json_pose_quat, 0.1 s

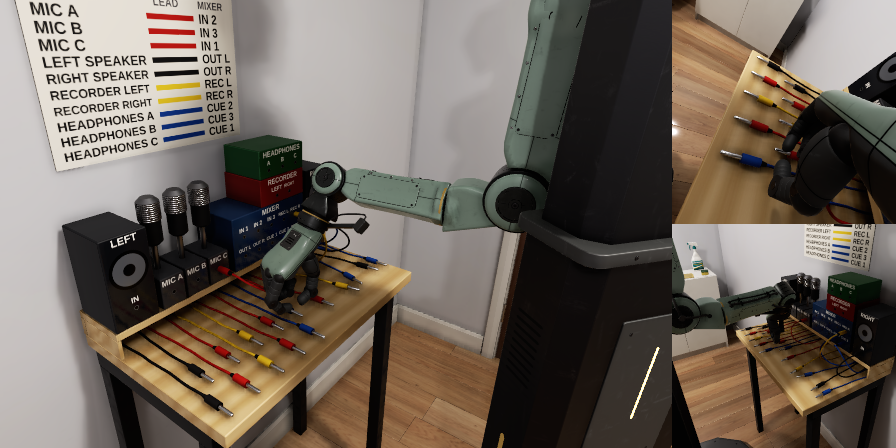R 259 344 46, 2 -5 -100, -40 91 -6, 5, tips 22 39 129, 24 74 131, 8 52 89, -14 49 80. Base. Camera -464 469 539, 88 -25 -39, -27 -96 2
{"arm": {"position": [0.259, 0.344, 0.046], "rotation": [0.006, -0.204, 0.978, -0.029], "gripper": 0.005, "thumb": [0.022, 0.039, 0.129], "index": [0.024, 0.074, 0.131], "middle": [0.008, 0.052, 0.089], "ring": [-0.014, 0.049, 0.080]}, "base": [0.000, 0.000, 0.000]}

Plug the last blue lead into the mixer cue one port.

{"arm": {"position": [0.262, 0.347, 0.032], "rotation": [0.000, -0.291, 0.957, -0.008], "index": [0.024, 0.073, 0.131], "middle": [0.007, 0.052, 0.090]}}
